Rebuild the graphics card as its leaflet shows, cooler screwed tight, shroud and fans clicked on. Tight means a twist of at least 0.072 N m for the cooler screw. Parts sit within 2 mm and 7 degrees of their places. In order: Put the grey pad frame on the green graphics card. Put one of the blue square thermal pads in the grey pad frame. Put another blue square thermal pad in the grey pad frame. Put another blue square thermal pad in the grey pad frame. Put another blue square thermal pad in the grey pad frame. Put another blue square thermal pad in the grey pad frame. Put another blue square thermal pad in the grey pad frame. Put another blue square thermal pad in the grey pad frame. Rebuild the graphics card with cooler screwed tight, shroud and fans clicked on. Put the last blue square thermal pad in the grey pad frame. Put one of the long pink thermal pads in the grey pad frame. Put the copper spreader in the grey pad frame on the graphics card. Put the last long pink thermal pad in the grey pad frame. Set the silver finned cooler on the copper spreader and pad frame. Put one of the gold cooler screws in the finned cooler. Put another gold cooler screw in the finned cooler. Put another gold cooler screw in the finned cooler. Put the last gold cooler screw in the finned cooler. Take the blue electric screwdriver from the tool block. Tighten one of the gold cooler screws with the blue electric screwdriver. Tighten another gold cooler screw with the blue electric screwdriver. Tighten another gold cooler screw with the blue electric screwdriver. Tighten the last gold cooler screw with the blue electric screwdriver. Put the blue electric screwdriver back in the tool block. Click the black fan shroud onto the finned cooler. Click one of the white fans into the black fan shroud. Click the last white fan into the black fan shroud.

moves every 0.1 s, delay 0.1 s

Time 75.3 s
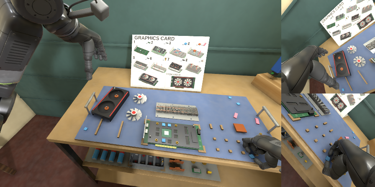C543 R600626299499600501481499598011t517529606i518565608m506543574r490540566l478539559e636555206 L464551342500600500486500401096t515512623i521394624m504394625r487393622l472396602e403555303

Rt500502500i500497500
Rt500505500i500495500
hold
R500499499i500495500
Ri500495500
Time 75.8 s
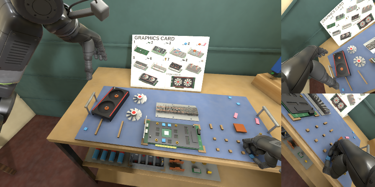C543 R600626299499600501481499598004t517533606i518561608m506543574r490540566l478539559e636555206 L464551342500600500486500401096t515512623i521394624m504394625r487393622l472396602e403555303

Rt500501500
Ri500501500
Rt500500499i500498499r500500499
Rt501501498i501497498m500500497r500500497l501500498
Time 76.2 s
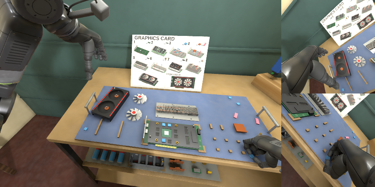C543 R600626299499600501481499598003t517534606i518560608m506543574r490540566l478539559e636555206 L464551342500600500486500401096t515512623i521394624m504394625r487393622l472396602e403555304

Rt501501499
Rt501503499i501496499m500500497r500500497l501500497
Rm500500497r500500497
Rt500504499i500495498m500500497l500500498
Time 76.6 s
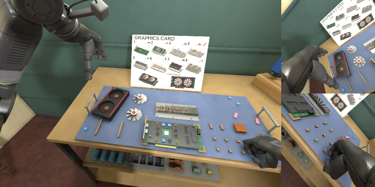C543 R600626299499600501481499598002t518534606i519559608m506543571r490540563l479539557e636555206 L464551342500600500486500401096t515512623i521394624m504394625r487393622l472396602e403555304

R499497500t500505498i501494497m500500497r500500497l500500498
R499495499m500500497l501501498
R499492499m500500497r500501497l501501498
R499491499
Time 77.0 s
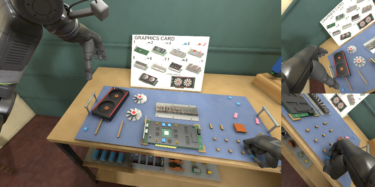C543 R600625299499600501481499598002t518534606i519558608m506543567r490540560l479540554e636555205 L464551342500600500486500401096t515512623i521394624m504394625r487393622l472396602e403555303

R499492500m500500497r500501497l500500498
hold
hold
Rm500501499r500501499l500501499
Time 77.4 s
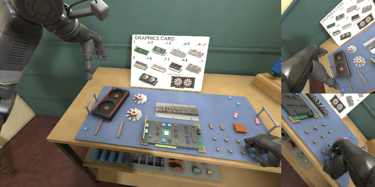C543 R600623299499600501481499598002t518534606i519559608m506543563r490541557l479541552e636556205 L464551342500600500486500401096t515512623i521394624m504394625r487393622l472396602e403555304

hold
R499496500
R498490500m500501500r499501499
R492485503
R481484508500502499500
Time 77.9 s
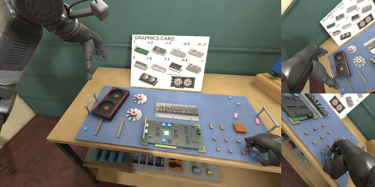C543 R598619300499600501481499598003t518534606i519559608m506545563r490542556l478541551e636555205 L464551342500600500486500401096t515512623i521394624m504394625r487393622l472396602e403555304

R476488521500504499500
R478493539500505500500
R481497552500505500500
R479499556500506500500e492482571
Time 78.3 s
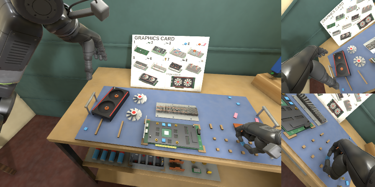C543 R590617315499600501488499599003t518534606i519558608m506545563r490542556l478541551e637550224 L464551342500600500486500401096t515512623i521394624m504394625r487393622l472396602e403555303

R476499555500506500500e486484569
R472498553501506500500e480487567
R466498547501506500500
R459499541501506500500
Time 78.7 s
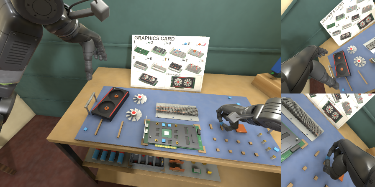C543 R580617333499600500495500600003t518534606i519558608m506545563r490542556l478541551e630545250 L464551342500600500486499401096t515512623i521394624m504394625r487393622l472396602e403555303

R452498529501506500500
R446499512501506499500e472497543
R445498493501506499500
R446498478500506500500
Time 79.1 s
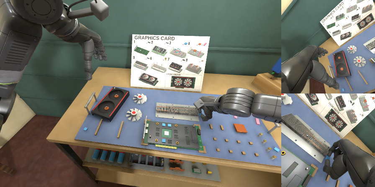C543 R557617339500600501504499600003t518534606i519558608m506545563r490542556l478541551e619544267 L464552342500600500486500401096t515512623i521394624m504394625r487393622l472396602e403555303

R450499467500506500500
R454499461500506500500e480501522
R459500465500505500500e479500522
R466502476500505500500e477502522
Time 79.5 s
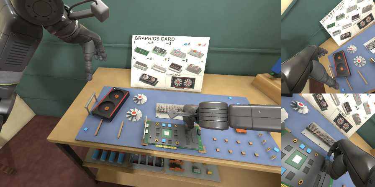C543 R541617327500600501511499599003t518534606i519558608m506545563r490542556l478541551e611545276 L464552342500600500486500401096t515512623i521394624m504394625r487393622l472396602e404555303

R475506488e480505518
R487510496500502500500
R496510499
R500505500
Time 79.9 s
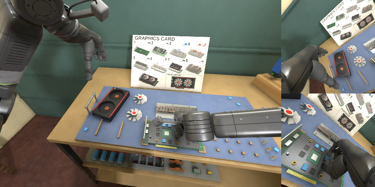C543 R535621324500600501515499599003t518534606i519558608m506545563r490542556l478541551e606547281 L464552342500600500486500401096t515512623i521394624m504394625r487393622l472396602e404555303

hold
hold
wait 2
R501500499
R502500499
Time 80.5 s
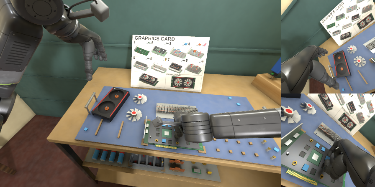C543 R535621324500600501514499599003t518534606i519558608m506545563r490542556l478541551e606548281 L464552342500600500486500401096t515512623i521394624m504394625r487393622l472396602e404555303

hold
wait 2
R501501499
R502503499
R502504499500499500500
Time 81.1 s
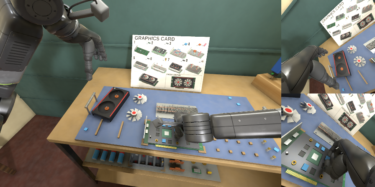C543 R535622324500600501514499599003t518534606i519558608m506545563r490542556l478541551e606548281 L464552342500600500486500401096t515512623i521394624m504394625r487393622l472396602e404555303

R501504499
hold
R500501500
hold
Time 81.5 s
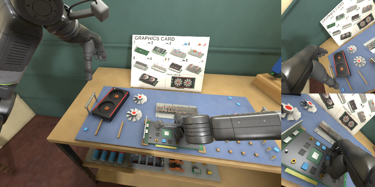C543 R535623324500600501514499599003t518534606i519558608m506545563r490542556l478541551e606549281 L464552342500600500486500401096t515512623i521394624m504394625r487393622l472396602e404555303

R500500499
hold
hold
hold
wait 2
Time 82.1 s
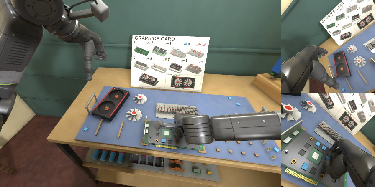C543 R535623324500600501514499599003t518534606i519558608m506545563r490542556l478541551e606549281 L464552342500600500486500401096t515512623i521394624m504394625r487393622l472396602e404555303

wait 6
R499500499
hold
hold
hold
hold
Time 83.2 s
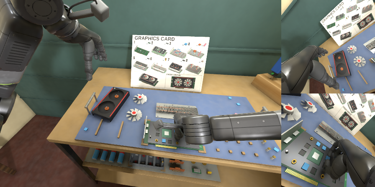C543 R535623324500600501514499599003t518534606i519558608m506545563r490542556l478541551e606549281 L464552342500600500486500401096t515512623i521394624m504394625r487393622l472396602e404555303

Rt500504498i500496498
Rt500501500i500499500
Rt500499500i500501500
R500499500t500498500i500502500
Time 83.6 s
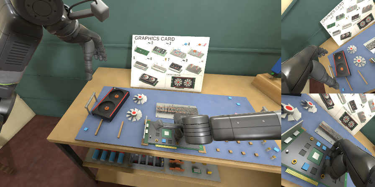C543 R535623324500600501514499599004t518533606i519559608m506545563r490542556l478541551e606549281 L464552342500600500486500401096t515512623i521394624m504394625r487393622l472396602e404555303

hold
R500499499t500501500i500501500
R500499497t500501500
hold
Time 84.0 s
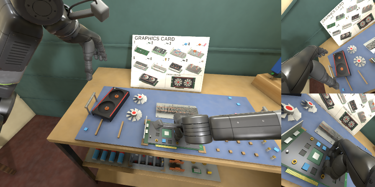C543 R535623324500600501514499599005t518533606i519560608m506545563r490542556l478541551e606549281 L464552342500600500486500401096t515512623i521394624m504394625r487393622l472396602e404555303

R501498499t500497500i500504500
R501495500t500496500i500505500
R500491500t500497500m500500501r500500501l500500501
R500486500i499502500m500499505r500500503l500500503
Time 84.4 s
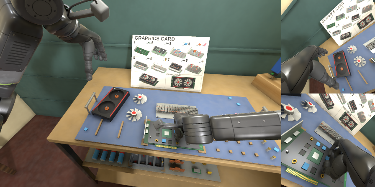C543 R535622324500600501514499599010t518530606i519564608m506545563r490542556l478541551e606549281 L464552342500600500486500401096t515512623i521394624m504394625r487393622l472396602e404555303

R500484500i499500500m500498507r500499504l500499503e500488499
R500488499m500499508r500498507l501498505
Rm500500506l500499503
Rr500500504l500500503
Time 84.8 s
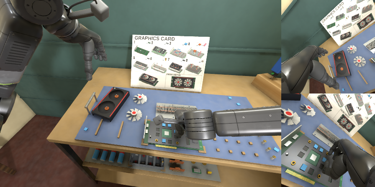C543 R535618324500600501514499599009t518530606i518565608m506543572r490540563l478540556e606545281 L464552342500600500486500401096t515512623i521394624m504394625r487393622l472396602e404555303

Rm500500502r500500502l500500502
Rt500499500i500501500r500500502
R503495501
R509488503l501500501
R520487508500499500500
